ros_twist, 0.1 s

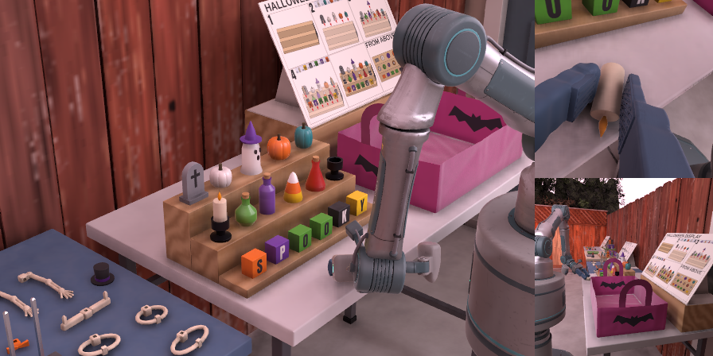R 328 233 24, 56 -66 -50, -77 -64 0, 24. Base. Camera -345 1408 861, 54 -72 -43, -80 -60 -1

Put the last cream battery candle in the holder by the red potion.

twist: {linear: {x: 0.004, y: 0.004, z: 0.028}, angular: {x: 0.00, y: 0.00, z: 0.00}}
gripper: {position: 0.013}
cmd_vel: {linear: {x: 0.000, y: 0.000}, angular: {z: 0.00}}
